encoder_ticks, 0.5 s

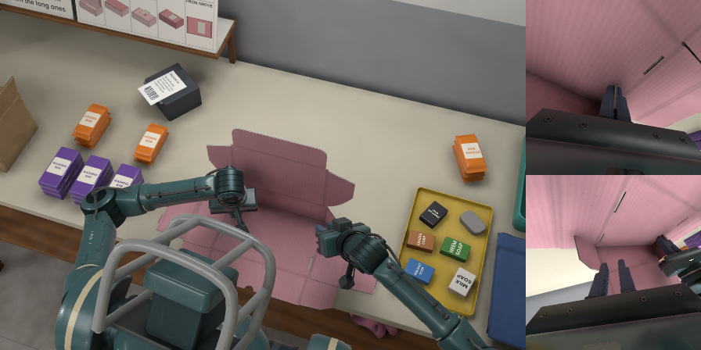R joints 57 61 -58 131 63 -56 36, 444 -125 90, 52 53 -67, -59 79 17, 18. L joints 66 28 -68 107 59 -106 91, 460 107 17, 21 9 -97, -37 93 0, 2. Torso joints 256. Base. Camera -224 -235 1305, 52 20 -83, 32 -95 -3
2701,2747,1384,3542,2767,1408,2453,18,2803,2372,1275,3269,2718,842,3079,2,256,0,0,2048

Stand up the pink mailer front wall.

2788,2470,1279,3665,2737,900,2987,9,2794,2372,1267,3263,2713,852,3075,0,255,0,0,2048
